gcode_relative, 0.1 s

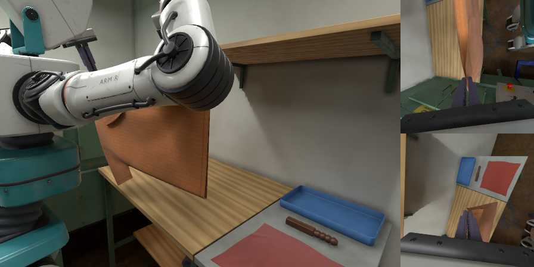R 343 -373 1305, 62 -1 -78, -78 1 -62, 4. L 361 251 1310, 37 -1 -93, -93 1 -37, 7. Base. Camera -116 -722 1257, 78 60 -21, 61 -79 3

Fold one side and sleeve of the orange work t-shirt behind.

T1 G91 G1 X0.0 Y0.0 Z0.0 A0.0 B0.0 C0.0 S3.4
T2 G91 G1 X0.0 Y0.0 Z0.0 A0.0 B0.0 C0.0 S7.6
M100 (base) -1.7 0.0 -0.4
